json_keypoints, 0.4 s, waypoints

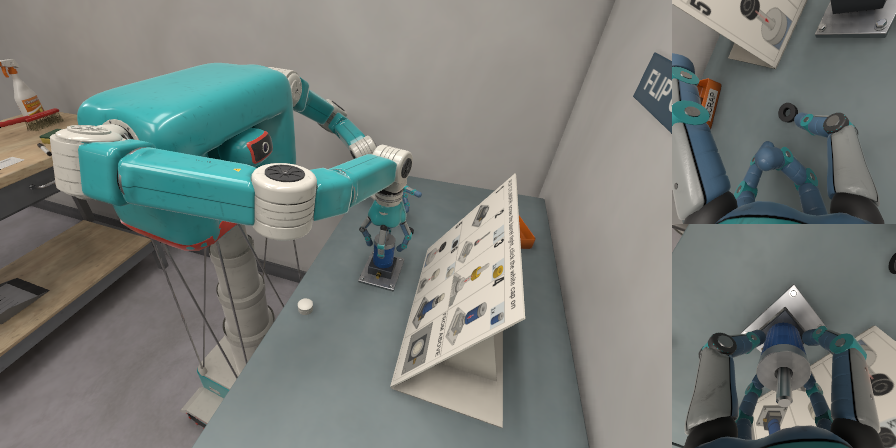R 424 81 948, 1 1 -100, 99 16 1, 57, tips 0 -35 123, 35 0 123, 0 35 123, -35 0 124. L 400 290 909, 69 -30 -66, -38 -93 2, 36, tips 0 25 123, 98 0 106, 0 -25 123, 17 0 79. Base. Camera 611 -556 1481, -36 73 -58, 90 44 0
{"right": {"points": [423.1, 80.5, 1068.1, 386.4, 75.0, 947.7, 462.5, 87.3, 948.6], "thumb": [0.0, -35.1, 123.2], "index": [35.0, 0.0, 122.9], "middle": [0.0, 35.3, 123.1], "ring": [-35.5, 0.0, 123.5]}, "left": {"points": [316.7, 325.9, 987.9, 389.0, 264.2, 909.4, 410.4, 316.3, 908.4], "thumb": [0.0, 24.6, 122.7], "index": [98.4, 0.0, 106.1], "middle": [0.0, -25.1, 123.0], "ring": [17.2, 0.0, 79.1]}, "base": [0.0, 0.0, 0.000]}

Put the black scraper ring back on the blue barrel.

{"right": {"points": [422.8, 80.7, 1068.1, 390.2, 72.9, 947.7, 458.3, 90.0, 948.6], "thumb": [0.0, -30.1, 123.2], "index": [31.0, 0.0, 122.9], "middle": [0.0, 30.3, 123.1], "ring": [-29.5, 0.0, 123.5]}, "left": {"points": [316.9, 325.8, 987.8, 389.1, 263.9, 909.4, 410.6, 316.4, 908.3], "thumb": [0.0, 24.6, 122.8], "index": [98.3, 0.0, 105.8], "middle": [0.0, -25.2, 122.9], "ring": [17.1, 0.0, 79.7]}, "base": [0.2, 0.0, 0.000]}
